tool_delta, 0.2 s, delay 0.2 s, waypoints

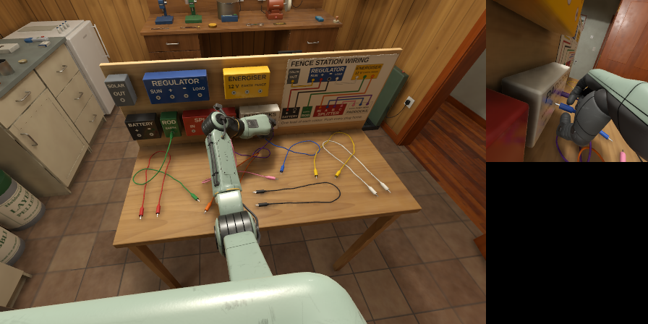R 78 586 691, 26 85 46, 93 -34 12, 10, tips 23 36 129, 23 77 130, 8 52 89, -13 49 79. Base. Head 83 48. Camera 682, 0 74 67, 100 0 0

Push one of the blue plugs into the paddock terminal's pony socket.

R500500499500499500497t499502500i500497500m500500499r500500500 B500500500
